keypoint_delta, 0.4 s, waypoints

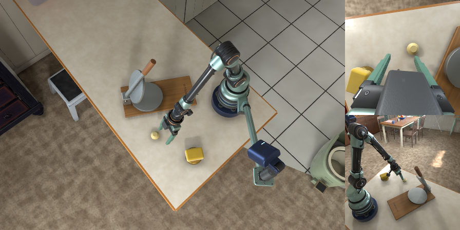R 4 1304 438, -28 94 -18, -44 4 90, 68. Camera 1366, 3 92 38, 100 -3 0

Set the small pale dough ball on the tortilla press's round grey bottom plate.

R470507519497503506495497504
